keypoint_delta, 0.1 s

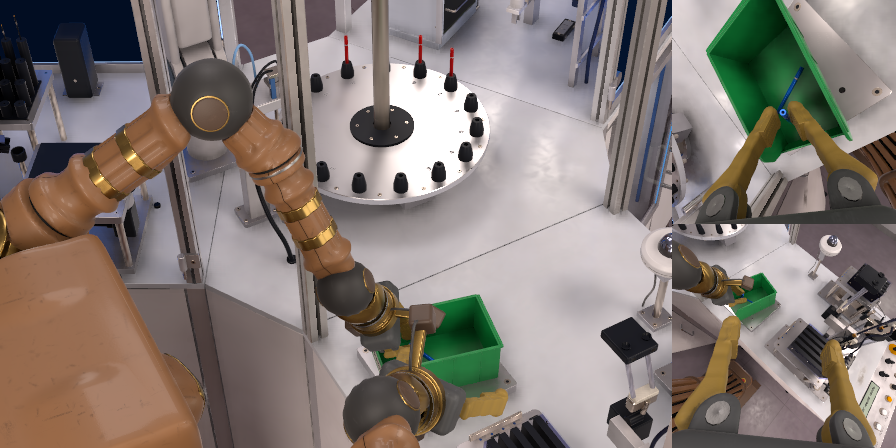R 84 990 767, 37 64 67, 86 4 -51, 100. L 54 1216 1016, 41 87 29, -1 32 -95, 12. Camera 2189, -3 69 72, 100 4 0

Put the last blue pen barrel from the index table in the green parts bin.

R500500500 L500500500500504492500498509
